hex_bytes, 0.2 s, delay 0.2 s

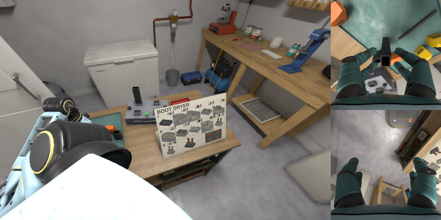R 415 290 -8, 0 100 0, -74 0 67, 112, tips 19 -66 131, 19 66 131, -19 66 131, -19 -66 131. L -371 532 316, 4 100 8, -92 0 40, 37, tips 19 27 131, 19 -27 131, -19 -27 131, -19 27 131. Base. Head 42 48. Camera 704, 0 74 67, 100 0 0

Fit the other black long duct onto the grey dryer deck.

8008008008008008000008008008008008008008008008008008008008047F6838800800800AA1800800800800800800800800800800800800800800800800800
